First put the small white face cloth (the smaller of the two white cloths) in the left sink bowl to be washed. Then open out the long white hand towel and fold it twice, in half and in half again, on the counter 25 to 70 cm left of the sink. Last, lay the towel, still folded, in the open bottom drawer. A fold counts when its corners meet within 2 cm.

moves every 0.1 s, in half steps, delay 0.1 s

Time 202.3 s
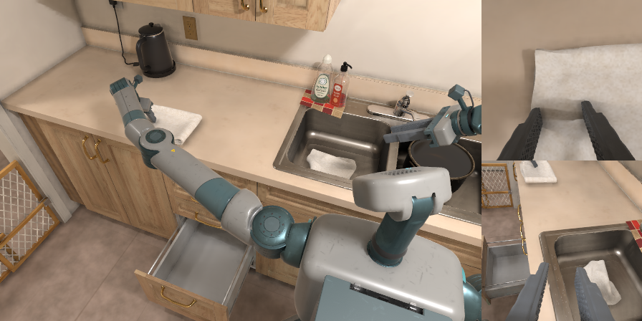C546 R603658426444564552568500573036e713622346 L398726538506587548597505478054e436671432

L501504498499500502490
L501504498499500502490
L501504498499500502490
L500504497500500503490
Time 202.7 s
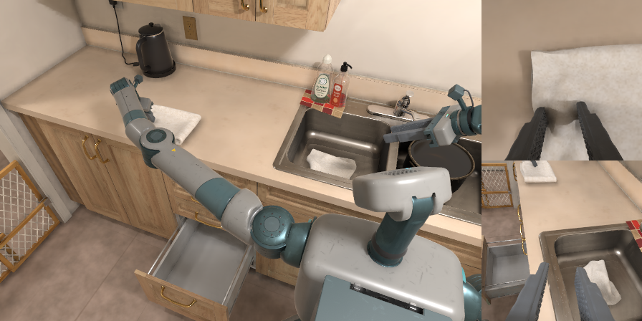C546 R603658426444564552568500573036e713622346 L398726538506588548597505478034e437671432

L500504497500500503490
L498504496502500501490
L498504496500498500490
L498504496499498502490
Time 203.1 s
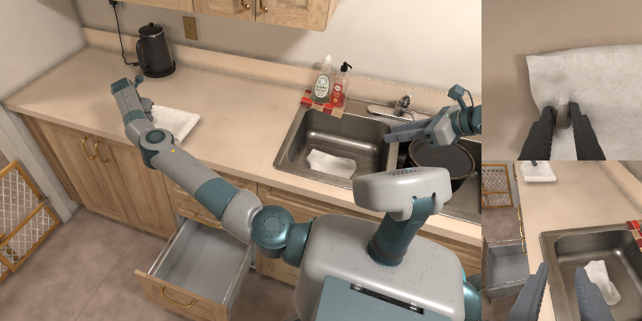C546 R603658426444564552568500573036e713622346 L398726538506587548597506478019e436671431

L500504497499500502490
L498504496499500502491
L498506496499500502492
L498506496499500502492
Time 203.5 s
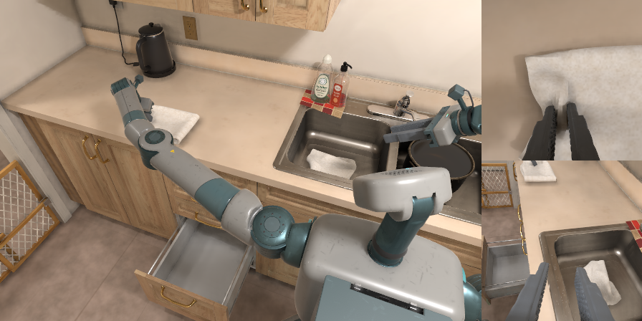C546 R603658426444564552568500573036e713622346 L398726538505587548597506478015e436671431

L498506496499500502492
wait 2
L499490494
L500474493
L503452492498498503500
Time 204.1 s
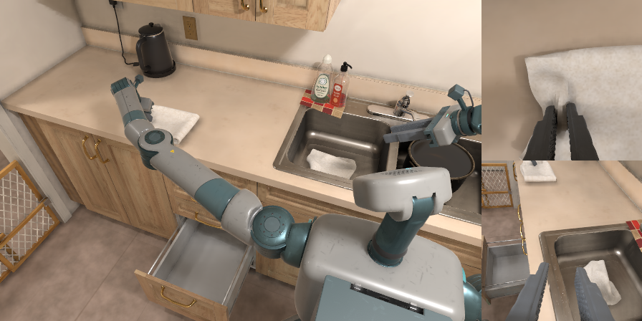C546 R603658427444564552568500573036e713622346 L398725538505588548597506478015e435671430

L506434492499500504500
L510422490
L510422487502500504500
L507442490500500503500
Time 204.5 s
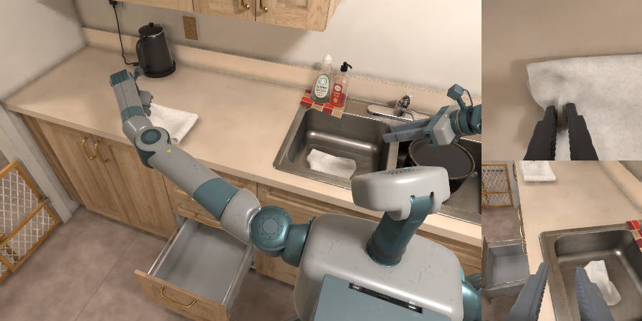C546 R603658427444564552568500573036e713622346 L399715537503588548597508478014e434667429

hold
hold
hold
L502494497
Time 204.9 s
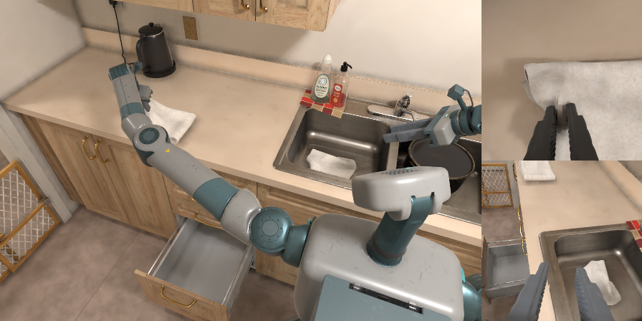C546 R603658427444564552568500573036e713622346 L399711537503588548597509478014e434666429

hold
L504492495
L510474490502498504500
L521452486503498510500e476492466
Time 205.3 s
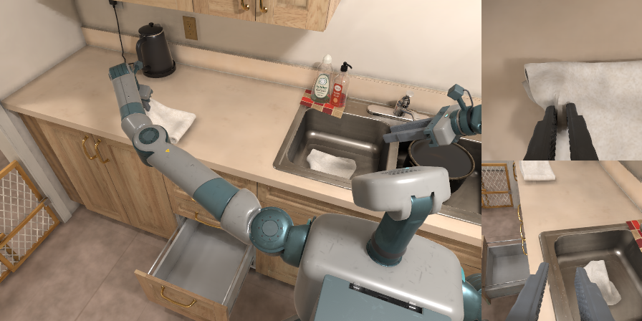C546 R603658427444564552568500573036e713622346 L400710537502588548597509478014e434665428

L535418477505498516500
L546390470506500522500
L552374464506498525500
L554368463505498526500
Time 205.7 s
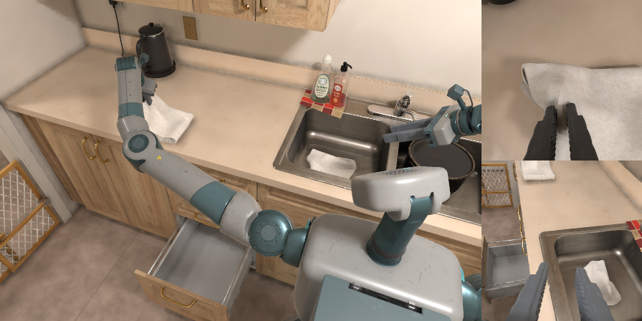C546 R603658426444564552568500573036e713622346 L406696533493586550596520480014e428665420

L547372458507498528500
L536380450507498528500
L521396436504498528500
L506410424501496528500
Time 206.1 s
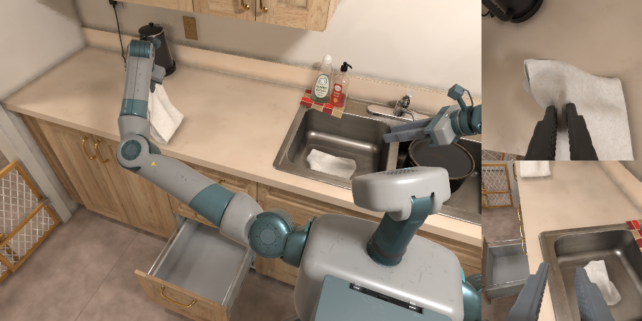C546 R603658427444564552568500573036e713622346 L412677526480582553592534481014e426664416

L491430410497496528500
L478446397494496528500
L462464385491496528500
L450478374490496530500
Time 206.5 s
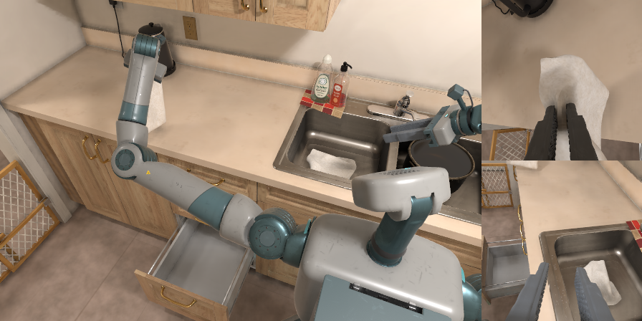C546 R603658427444564552568500573036e713622346 L410668512467579551587547483014e423668412

L444496372488496529500
L446514373489496527500
L456532383487498523500
L467550392488498519500
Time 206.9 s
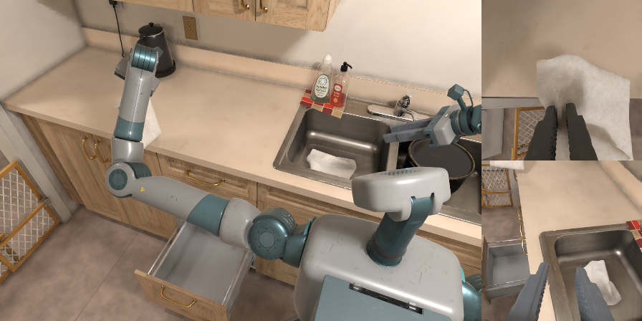C546 R603658427444564552568500573036e713622346 L401669493455576547579558482014e418678403

L483570404487498507500
L496588414485500496500e480556434
L510606427484500488500e478542423
L521620436484502485500e477528412
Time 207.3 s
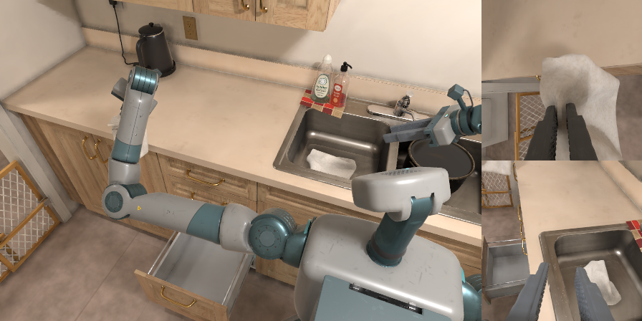C546 R603658427444564552568500573036e713622346 L400682479454578541579558478013e415688393

L531630443485502483500e477514405
L537636448485502483500e478502403
L543636450486502482500e482490408
L549636452486500482500e486492419
